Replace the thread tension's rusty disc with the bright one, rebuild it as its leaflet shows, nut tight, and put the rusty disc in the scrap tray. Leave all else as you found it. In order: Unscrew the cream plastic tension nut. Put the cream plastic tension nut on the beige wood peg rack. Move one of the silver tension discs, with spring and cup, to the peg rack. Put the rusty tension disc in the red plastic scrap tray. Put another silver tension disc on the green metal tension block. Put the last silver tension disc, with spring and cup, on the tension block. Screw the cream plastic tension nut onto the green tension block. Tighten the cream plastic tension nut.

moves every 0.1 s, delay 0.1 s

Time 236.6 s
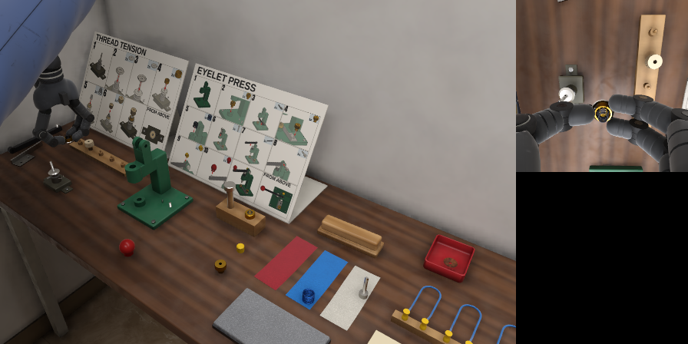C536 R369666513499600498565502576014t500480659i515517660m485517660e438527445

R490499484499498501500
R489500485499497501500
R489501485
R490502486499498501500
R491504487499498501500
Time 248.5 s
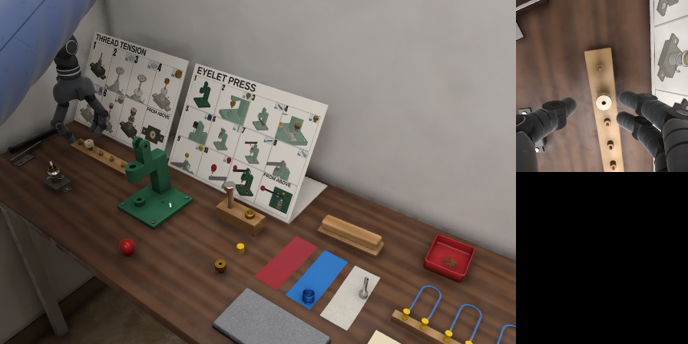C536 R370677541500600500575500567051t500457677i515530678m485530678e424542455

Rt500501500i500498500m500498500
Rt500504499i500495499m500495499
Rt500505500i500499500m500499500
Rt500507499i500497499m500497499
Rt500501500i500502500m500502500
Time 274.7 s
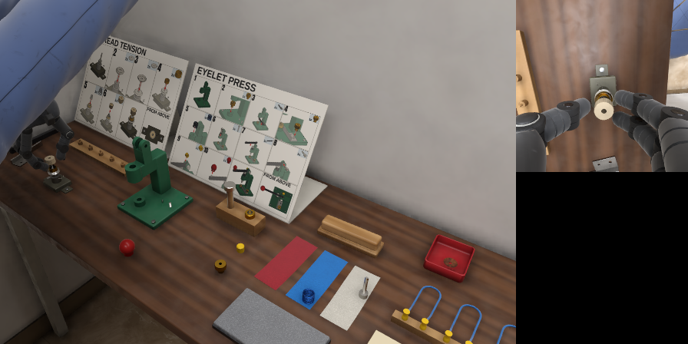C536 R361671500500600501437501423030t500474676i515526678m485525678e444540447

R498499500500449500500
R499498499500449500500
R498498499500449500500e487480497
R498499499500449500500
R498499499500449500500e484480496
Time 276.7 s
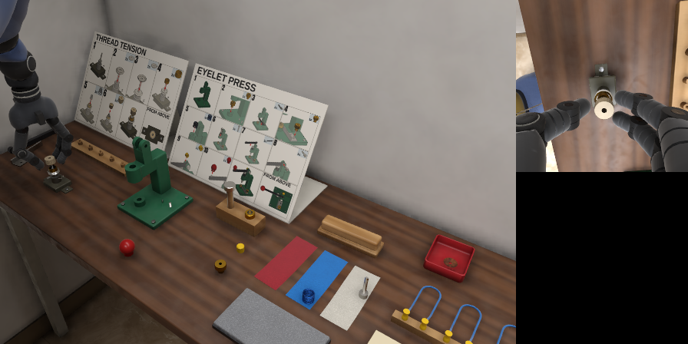C536 R360671500500600500571500570030t500474676i515526678m485525678e418509441

Ri500495500
Rt500505500i500495500m500495500
Rt500505500i500495500m500495500
Ri500495500m500495500
Rt500499500i500495500m500495500
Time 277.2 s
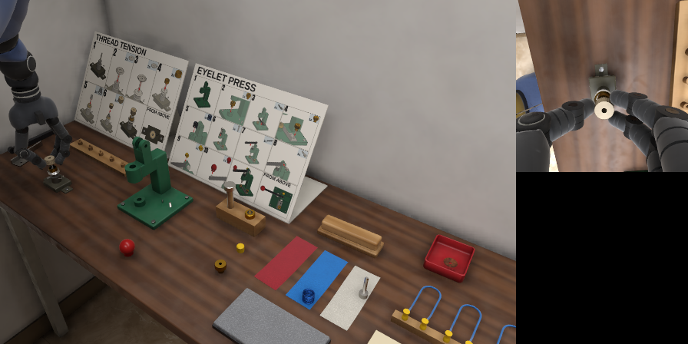C536 R360671500500600500571500570017t500480677i515519678m485519678e418509441

Rt500504499i500497499m500497499
Rt500508496i500494497m500495497
Rt500513495i500492496m500492496
R499499499500501500500
R499498499500510500500i500492497e514511504
R499498500500521500500
R499498500500535500500i500491497
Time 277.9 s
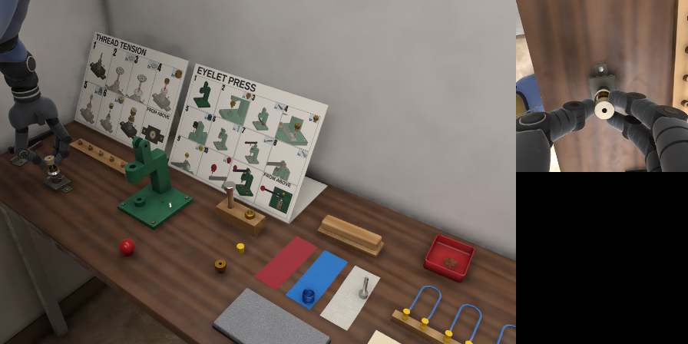C536 R359672500500600500575500566014t500481676i515517678m485517677e420511442

R498497500500546500500
R499498501500552500500
R499498500500552500500
R499497500501551500500
R500497500501551500500e516520504
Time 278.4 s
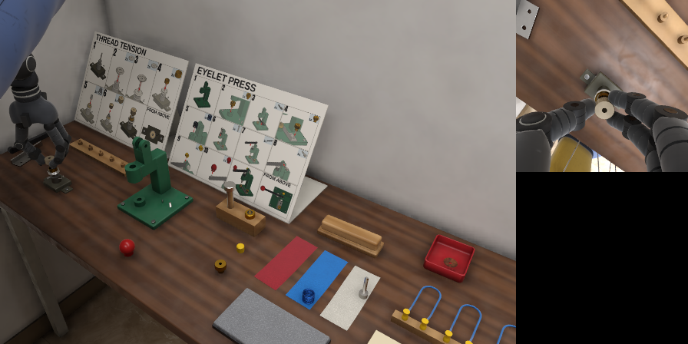C536 R359672500499600500600501490014t500481676i515518678m485517677e431521445

R500498500500551500500
R499498500500551500500
R500498500500551500500
R500498499500551500500e512521504
R500498499500551500500
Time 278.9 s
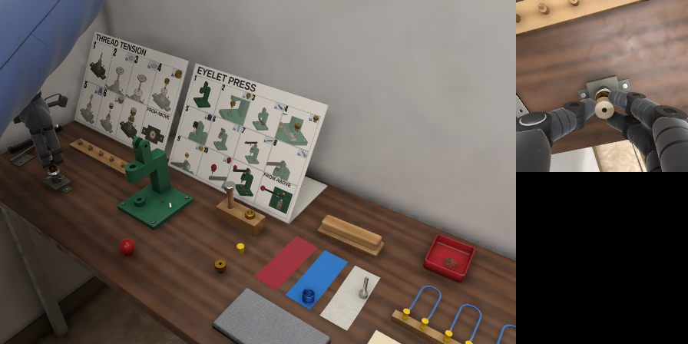C536 R360671501499600501551501414013t500481676i515517678m485517677e440533447

R500498499500551500500
R500498499500551500500
R500498498500551500500e509520503
R499498498500551500500
R499498498500552500500
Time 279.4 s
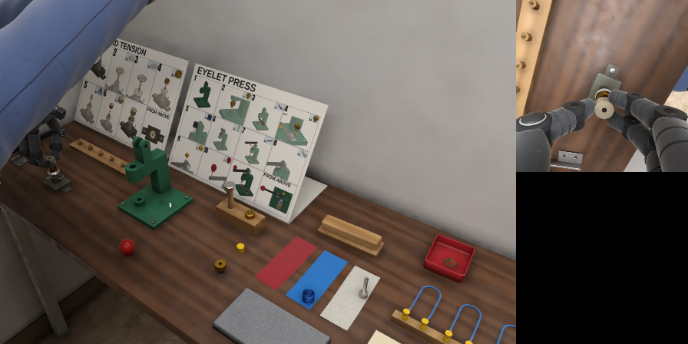C536 R361671501500600501460501408013t500481676i515517678m485516677e446544448

R500498497500551500500e508519502
R500498497500550500500
R499498497500549500500
R499499497500549500500e506518501
R498498497500549500500
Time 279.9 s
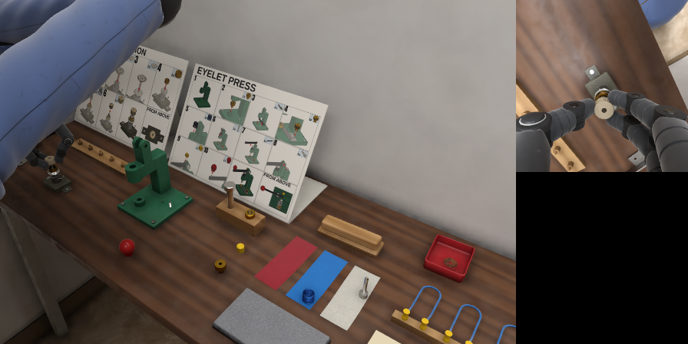C536 R361672500501600501402501478013t500481676i515517678m485516677e451554449

R498498497500548500500
R497499497500548501500e505517501
R497499498500548501500e503509501
R497498498500546500500e501504501
R497499498500541500500e498497500
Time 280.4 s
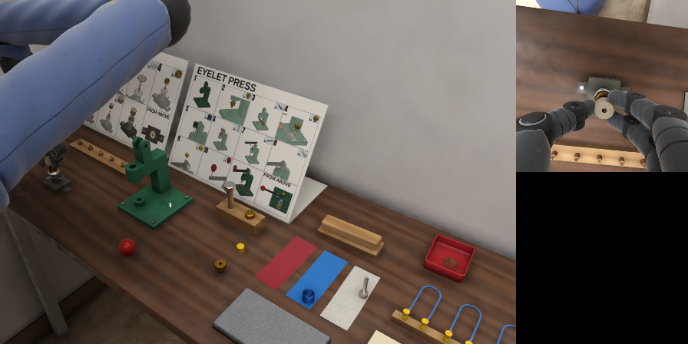C536 R361672500500600501422500563013t500481676i515517678m485516677e453562449

R497499498500525500500
R498498498m500494499
hold
hold
hold
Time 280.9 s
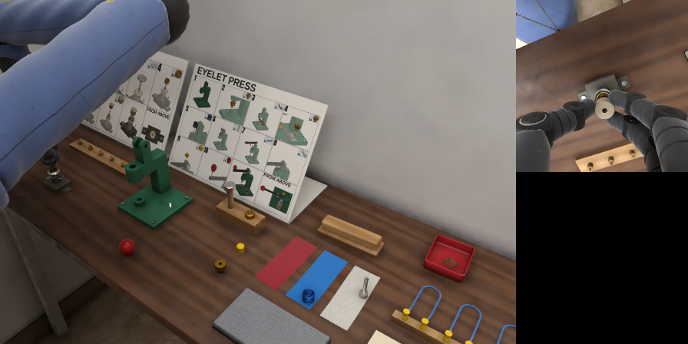C536 R360672499501600500452500588015t500481676i515518678m485517678e452561449

Rt500508497i500494498m500495498
Rt500502499i500498499m500499499
Rt500499500i500501500m500501500
Rt500498500i500502500m500502500
Rt500497500i500503500m500503500
Rt500495500i500505500m500506500
Rt500494500i500507500m500507500
Rt500496500i500505500m500507500
R499499500m500503500
hold
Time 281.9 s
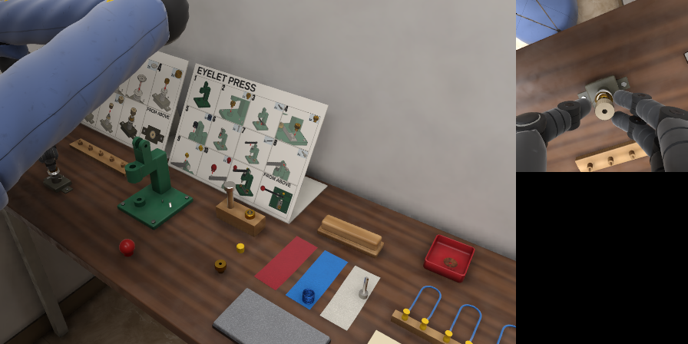C536 R360671499501600500451500587029t500474676i515525678m485525678e452561450

R499499500500497500500m500499500e499494499
R499499499500487500500e497484499
R500499499500475500500
R500499500500464500500e497484498
R500500500500456500500
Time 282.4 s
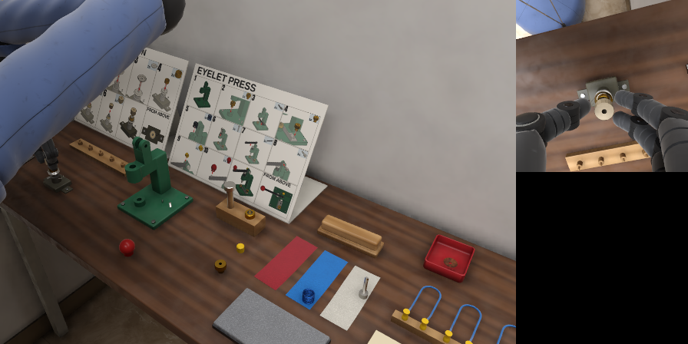C536 R360671499501600500436500577030t500474676i515526678m485526678e451555449

R500498501500452500500
R500498501500451500500e494483498
R500499501500451500500
R499498501500450500500
R499499500500449500500e490481498
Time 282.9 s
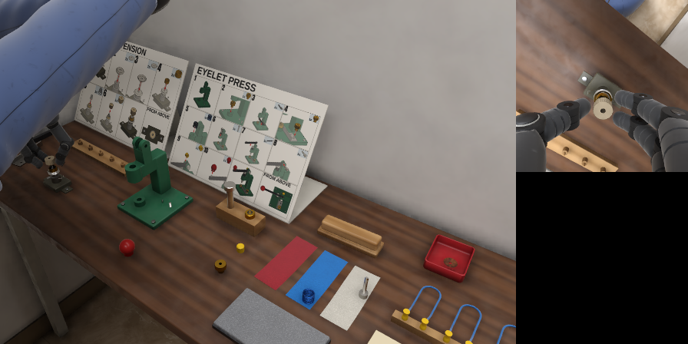C536 R361672500500600501400500501030t500474676i515526678m485526678e447546448

R499499500500449500500
R498499500500448500500
R499499501500449500500e488480497
R499498501501449500500
R498498499500449500500
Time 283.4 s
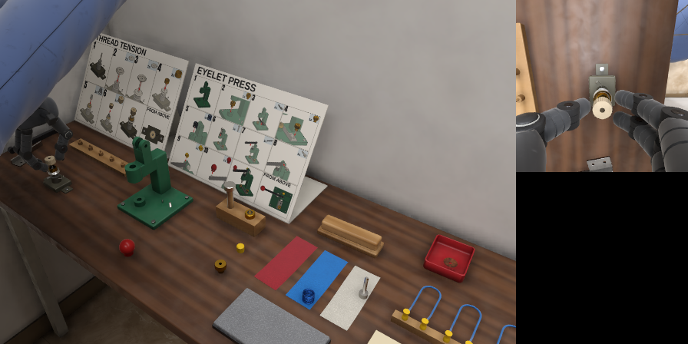C536 R360672500500600500441500419030t500474676i515526678m485526678e441535447

R498498499500449500500
R498499500500449500500e484480497
R499499499500449500500
R498499499500449500500
R498499498500449500500e482480495
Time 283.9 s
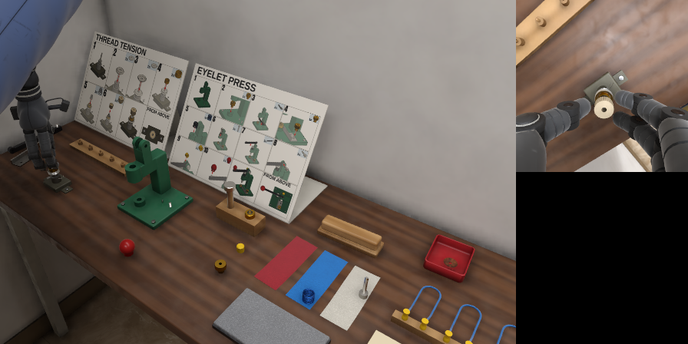C536 R360671501500600500531500405030t500474676i515526678m485526678e433524445

R499498499500448500500
R499498499500447500500
R499499498500447500500e480481495
R499499498500448501500
R500499498500451501500
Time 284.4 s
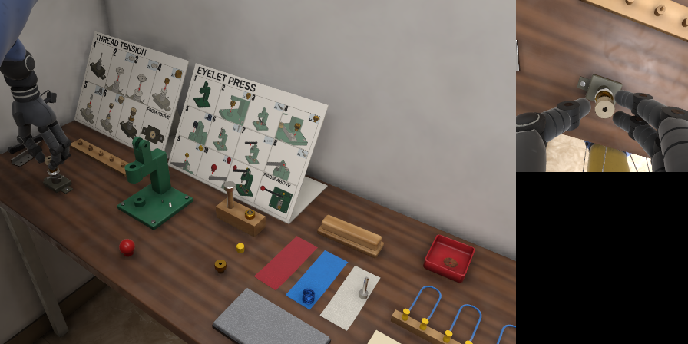C536 R359672501500600500596500472030t500474676i515526678m485526678e421513443

R500499499500455500500e489491496
R500498499500457500500e501500499
R500499498500457500500e503502500
R501499498500461500500e502501500
R500499499500477500500
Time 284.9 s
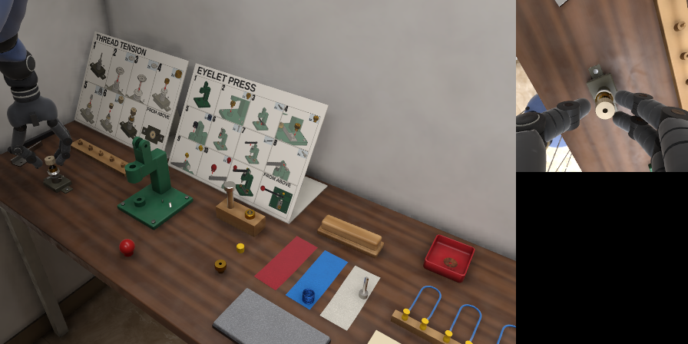C536 R359672500500600500585500553030t500474676i515526678m485526678e416509441

R499499499500492500500
hold
hold
Rt500504500i500494500m500495500
hold
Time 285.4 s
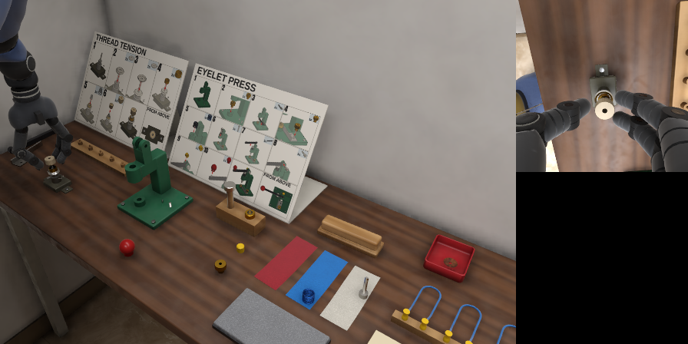C536 R359672500500600500571500570030t500474676i515526678m485526678e416508441

Rt500504500m500495500
Rt500504500i500494500m500495500
Rt500504500i500494500m500495500
Rt500504500i500494500m500499500
Rt500501500i500498499m500499499
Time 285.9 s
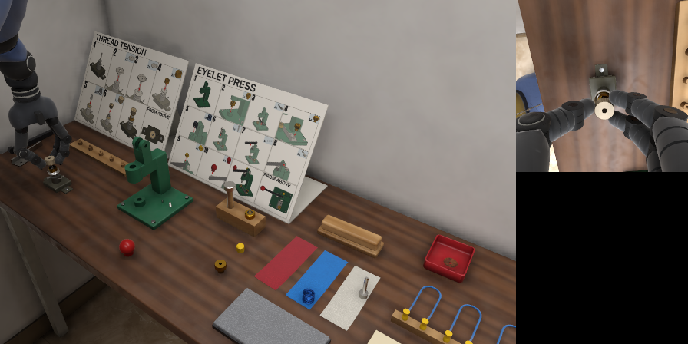C536 R359671500500600500572500570017t500480677i515518679m485519679e416508441

Rt500504498i500496498m500496498
Rt500508496i500493496m500492497
Rt500507497i500493497m500493498
R499498499500503500500m500493498e508506503
R499498499500513500500t500507498e518513505
R500498499500525500500i500493498m500493498
R500498500500539500500t500508497m500492497
R500498500500549500500t500510496i500491497
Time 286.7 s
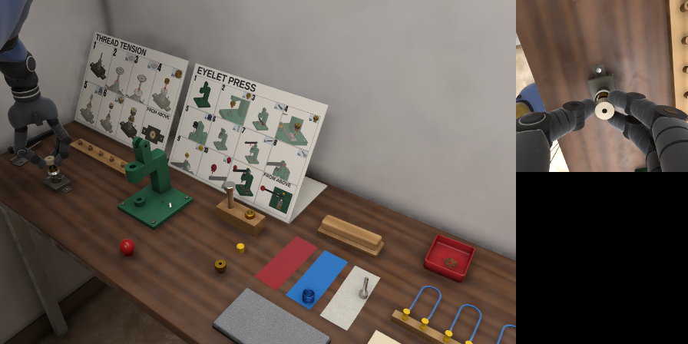C536 R359672500500600500583500555014t500481676i515517678m485518678e421512442

R500498500500552500500
R499499499500551500500
R500499499500552500500e518521505
R500499499500551500500
R499499499500551499500
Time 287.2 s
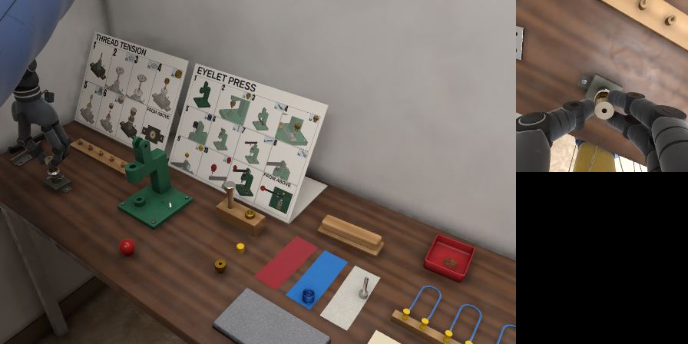C536 R360672501499600500594501467014t500481676i515516678m485517677e433523445

R500499499500551499500
R500499499500552500500
R500499499500552500500e515522504
R500499499500551500500
R500499499500551500500
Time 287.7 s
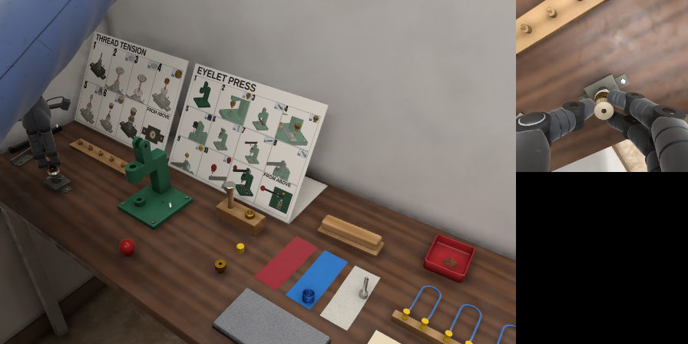C536 R360672501499600501528501404013t500481676i515516678m485517677e441535447

R500499499500551500500
R500499499500551500500e509520502
R500499499500551500500
R499499499500552500500
R499499499500551500500
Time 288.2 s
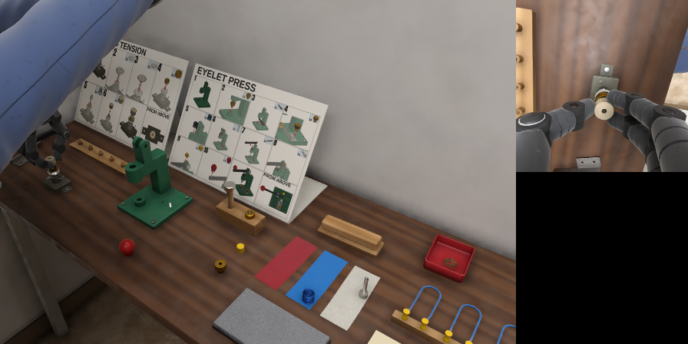C536 R361672501500600501439501421013t500481676i515516678m485517677e447546448

R499499499500549500500e506518503
R499499499500549500500
R499499498500549500500
R499499498500549500500e505517501
R498499499500549500500
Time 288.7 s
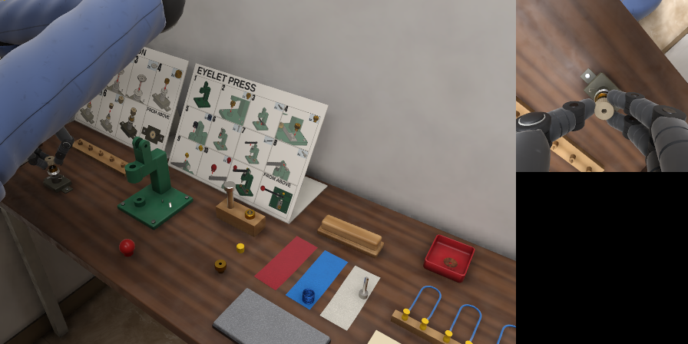C536 R361672500500600501400500501013t500481676i515516678m485517677e451556449

R498499499500548500500
R498499499500547500500e502512501
R498499499500546500500e500503500
R499499499500537500500
R499499500500519500500
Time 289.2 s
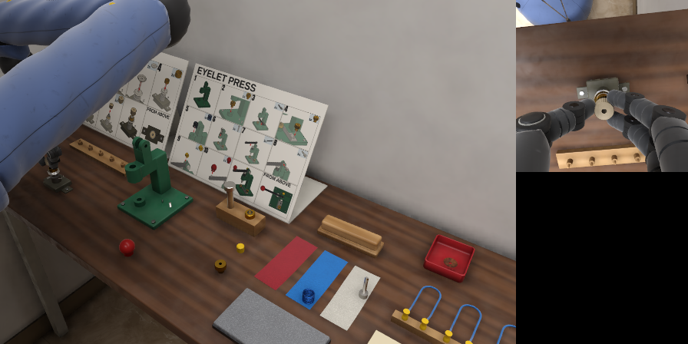C536 R360672500500600500437500578013t500481676i515516678m485517677e453562450

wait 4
R499499500500500500500t500506498i500496499m500496499
Rt500501500i500499500m500499500
Rt500499500i500501500m500501500
Rt500497500i500503500m500503500
Rt500497500i500504500m500504500
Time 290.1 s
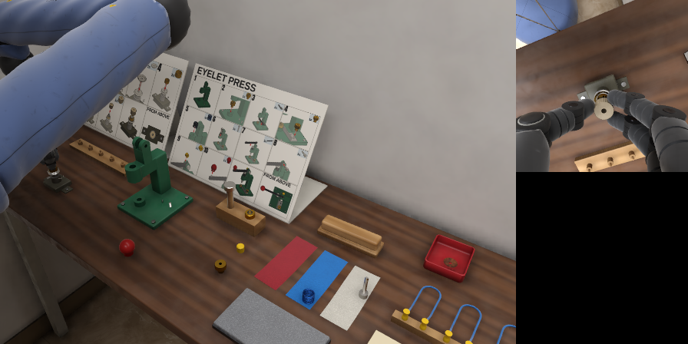C536 R360672500500600500451500587016t500479676i515516678m485518677e453563450

Rt500495500i500508500m500506500
Rt500495500i500509500m500505500
Rt500497500i500506500
Ri500502500
hold
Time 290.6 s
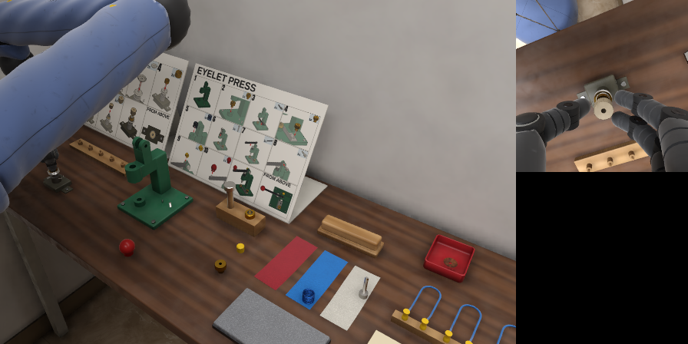C536 R360672500500600500451500587029t500473676i515526678m485524677e453563450

R500499499500495500500e498490499
R500499499500484500500e495477498
R500498500500471500500e496483499
R499499499500460500500
R500500500500454500500
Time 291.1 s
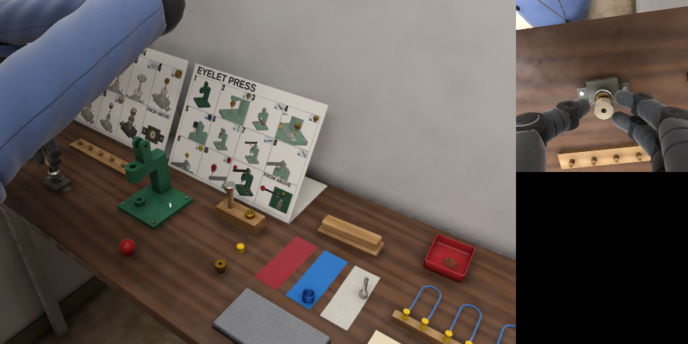C536 R360672500500600500427500569029t500473676i515525678m485525678e451556449

R500499500500452500500
R499498500500451500500e494482498
R499498500500450500500
R499499500500449500500
R499499501500450500500e492482498
